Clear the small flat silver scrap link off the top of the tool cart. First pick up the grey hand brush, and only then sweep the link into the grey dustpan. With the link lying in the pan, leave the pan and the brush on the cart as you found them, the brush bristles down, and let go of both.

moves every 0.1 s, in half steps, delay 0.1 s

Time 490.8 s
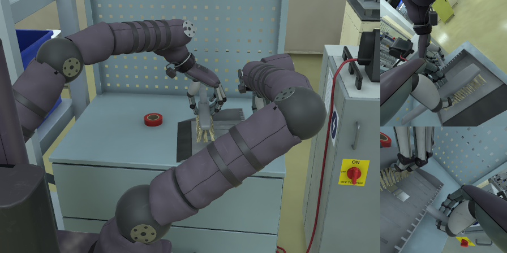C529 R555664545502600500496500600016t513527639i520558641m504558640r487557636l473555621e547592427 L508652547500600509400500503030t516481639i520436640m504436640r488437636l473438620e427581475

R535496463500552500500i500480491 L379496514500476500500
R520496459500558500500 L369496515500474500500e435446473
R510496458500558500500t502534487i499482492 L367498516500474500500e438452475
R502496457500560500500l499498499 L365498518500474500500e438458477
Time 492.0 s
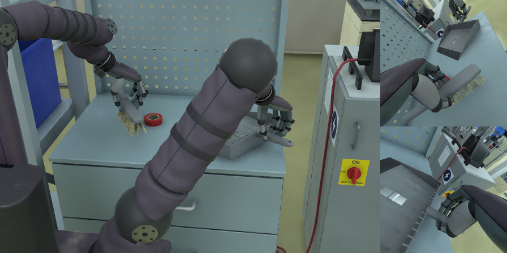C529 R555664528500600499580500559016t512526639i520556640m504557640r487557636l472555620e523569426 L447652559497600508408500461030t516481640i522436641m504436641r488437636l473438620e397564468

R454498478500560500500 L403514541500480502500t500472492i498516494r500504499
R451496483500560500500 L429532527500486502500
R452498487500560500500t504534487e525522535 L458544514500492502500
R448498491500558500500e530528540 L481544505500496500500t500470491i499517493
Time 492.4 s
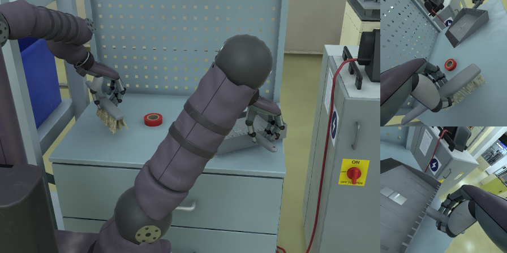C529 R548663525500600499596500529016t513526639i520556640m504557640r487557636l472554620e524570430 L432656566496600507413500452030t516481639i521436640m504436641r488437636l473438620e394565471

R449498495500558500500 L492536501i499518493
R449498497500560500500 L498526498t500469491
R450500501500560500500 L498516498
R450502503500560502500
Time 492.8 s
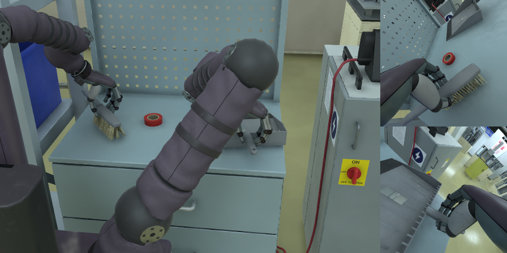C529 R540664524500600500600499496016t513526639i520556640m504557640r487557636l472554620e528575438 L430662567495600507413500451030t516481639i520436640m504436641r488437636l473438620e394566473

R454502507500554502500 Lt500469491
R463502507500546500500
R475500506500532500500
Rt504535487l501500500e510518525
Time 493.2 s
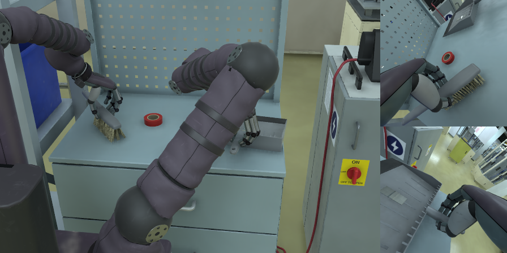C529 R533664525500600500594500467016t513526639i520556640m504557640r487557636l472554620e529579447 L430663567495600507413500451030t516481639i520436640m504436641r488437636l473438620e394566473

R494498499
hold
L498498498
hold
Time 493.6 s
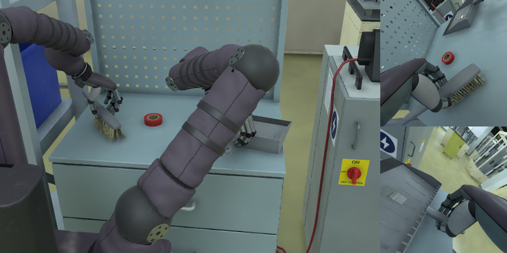C529 R532664526500600500593500462016t513526639i520556640m504557640r487557636l473554620e530580448 L430663566495600507413500451030t516481639i520436640m504436641r488437636l473438620e394566473

Rt503523493i500488495m500495498r500496498 L498498498t499479495i500512496m500506498r500503499
Rt501506499i500497499m500499500r500499500 Lt500495499i500503499m500501499r500501500
Rt500499500i500502500m500502500r500502500l500502500 Lt500502500i500498500m500498500r500498500l500498500
Rt500497500i499504500m500504500r500504500l500504500 Lt500503500i500496500m500496500r500496500l500496500
Rt500493500i500506500m500507500r500506500l500510500 Lt500507500i500494500m500494500r500494500l500491500
Rt501481499i500519499m500517500r500518500l500518501 Lt499518500i500481500m500484500r501487500l500484501
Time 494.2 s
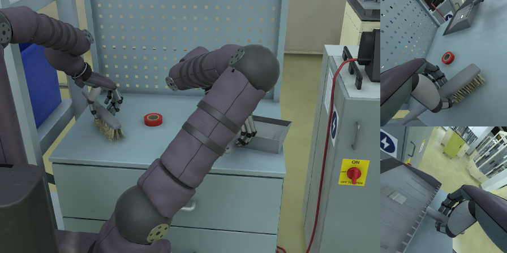C529 R532664526500600500593500462024t514522639i520561641m504561640r487561636l473559620e530580448 L430663567495600507413500451038t516485640i521431640m504432641r487433636l473434621e394566473

Rt501483500i500517500l500516501 Lt499514500i500486500r500487500l500486501
Rt501490500i500512500m500511500r500512500l500512501 Lt499508500i500492500m500491500r500489499l500487500
Rl500509500
Lt500499500
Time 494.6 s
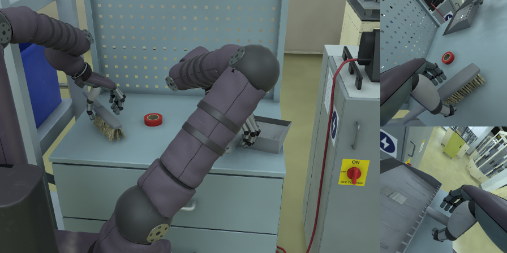C529 R532664526500600500593500462056t515506640i521577640m504577640r487577636l473577621e530580448 L430663566495600507413500451065t515498640i521418641m504418641r487419636l473417621e394566473

Lr500499500
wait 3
R498492498 L498492498
R498474498 L498470498
R498450498 L500442498
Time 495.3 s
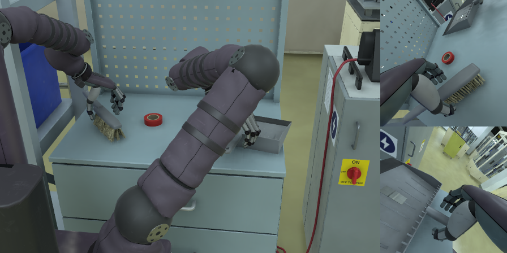C529 R532664526500600500593500462056t515507640i521577640m503577640r487577636l473580621e530580448 L430662566495600507413500451064t515497640i521419641m504418641r487418636l473416621e394566473

R498426498 L505414493
R498414498 L512400488
R498406498e479478483 L527396476e505482455
R498410498 L536404468
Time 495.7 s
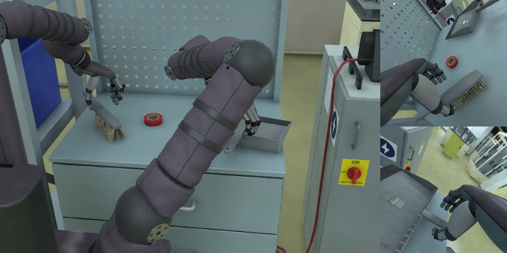C529 R532653526500600500593500462056t515506640i521577640m503577640r487577636l473580621e526575445 L432649565496600507413500451064t515497640i521419641m504418641r487418636l473416621e393563467

R498422498 L539418466
R500440498 L530440473
R498464498 L518464483
hold
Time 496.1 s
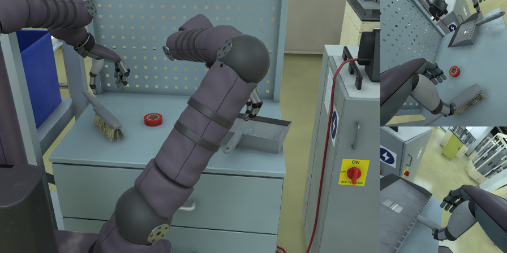C529 R532640526500600500593500462056t515506640i521577640m504577640r487577636l473580621e524573443 L438636561496600507413500451064t515497640i521419641m504418641r487418636l473416621e394561461

hold
hold
hold
hold
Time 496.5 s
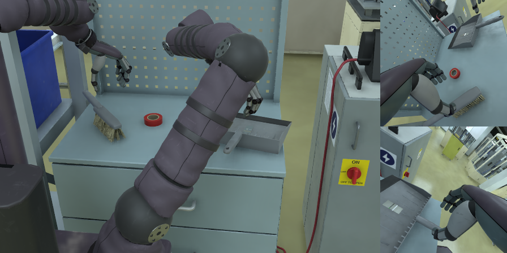C529 R532639526500600500593500462056t515506640i521577640m503577640r487577636l473580621e524573443 L438635560495600507413500451064t515497640i521419641m504418641r487418636l473416621e394561461

hold
hold
hold
hold
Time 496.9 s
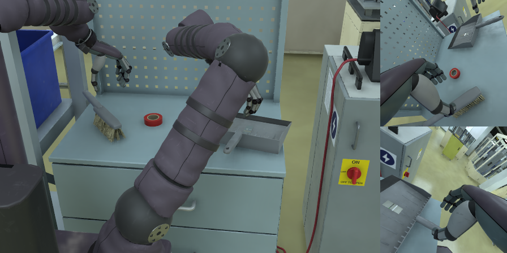C529 R532639526500600500593500462056t515506640i521577640m503577640r487577636l473580621e524573443 L438635560496600507413500451064t515497640i521419641m504418641r487418636l473416621e394561461

hold
hold
hold
hold
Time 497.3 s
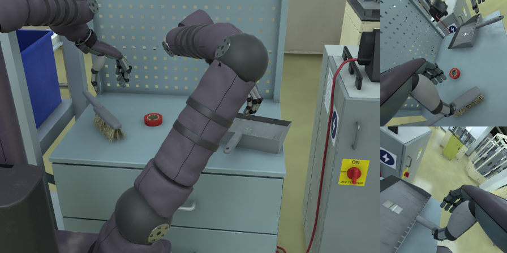C529 R532639526500600500593500462056t515506640i521577640m504577640r487577636l473580621e524573443 L438635560496600507413500451064t515497640i521419641m504418641r487418636l473416621e394561461

done
